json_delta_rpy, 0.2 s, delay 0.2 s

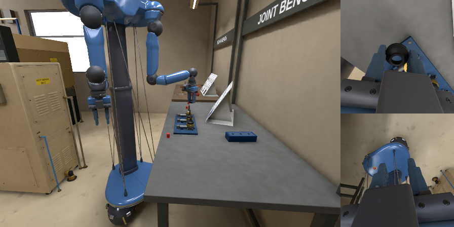R 364 -318 148, 0 0 -100, -34 -94 0, 38. L 282 416 118, -1 1 -100, 100 -10 -1, 41. Base. Camera 1116 -533 424, -72 62 -31, 65 76 0

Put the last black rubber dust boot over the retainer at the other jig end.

{"left": {"position": {"x": 18.8, "y": -29.3, "z": 3.7}, "rotation": {"roll": -0.1, "pitch": 0.3, "yaw": -7.0}, "grip": 0.33}}
